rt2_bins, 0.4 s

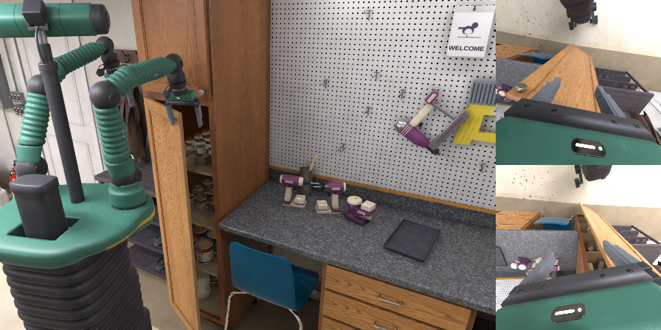R 357 -332 1558, 29 -1 -96, 4 100 1, 110. L 464 -4 1604, 18 -11 -98, 40 92 -3, 80. Base. Camera -1032 -892 1989, 90 20 -39, 21 -98 -2

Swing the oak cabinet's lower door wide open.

0 146 86 78 127 88 127 0 127 61 124 123 114 99 84 128 128 128
